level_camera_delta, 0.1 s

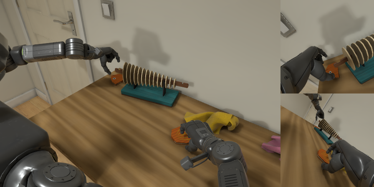R 134 574 516, -17 87 47, -22 -50 84, 25, tips 15 19 124, 15 74 125, 6 44 72, -10 41 65, -22 39 58. L -144 498 915, 34 92 18, -47 33 -82, 45, tips 15 -6 124, 15 -88 126, 6 -44 74, -9 -41 65, -21 -39 60. Base. Camera 604, -2 59 81, 100 4 0

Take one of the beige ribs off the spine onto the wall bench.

R500486505498503501499t500500500i500500500m500500500r500500501l500500501 L524461481481498498501t500500500i500500500m500500500r500500500l500500500 B500500500
